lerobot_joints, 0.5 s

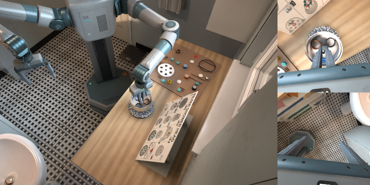R joints -15 125 19 122 -60 73 -142, 446 -405 250, 0 0 -100, 0 -100 0, 128. L joints 95 23 -97 80 -85 85 -111, 692 112 101, 0 0 -100, 22 -98 0, 11. Torso joints 681. Base. Camera 1245 -96 1088, -52 18 -84, 35 94 -1
{"right_j1.pos": -15.4, "right_j2.pos": 125.1, "right_j3.pos": 19.0, "right_j4.pos": 122.0, "right_j5.pos": -60.4, "right_j6.pos": 73.0, "right_j7.pos": -141.8, "right_grip.pos": 100, "left_j1.pos": 94.9, "left_j2.pos": 23.0, "left_j3.pos": -97.3, "left_j4.pos": 80.0, "left_j5.pos": -84.6, "left_j6.pos": 85.1, "left_j7.pos": -111.0, "left_grip.pos": 9, "t1.pos": 680.5, "forward.pos": 0.0, "left.pos": 0.0, "turn_left.pos": 0.0}

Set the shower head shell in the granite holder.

{"right_j1.pos": -15.4, "right_j2.pos": 125.1, "right_j3.pos": 18.9, "right_j4.pos": 122.1, "right_j5.pos": -60.5, "right_j6.pos": 73.0, "right_j7.pos": -141.7, "right_grip.pos": 100, "left_j1.pos": 93.1, "left_j2.pos": 22.9, "left_j3.pos": -97.9, "left_j4.pos": 79.9, "left_j5.pos": -85.8, "left_j6.pos": 83.6, "left_j7.pos": -110.9, "left_grip.pos": 0, "t1.pos": 680.6, "forward.pos": 0.0, "left.pos": 0.0, "turn_left.pos": 0.0}
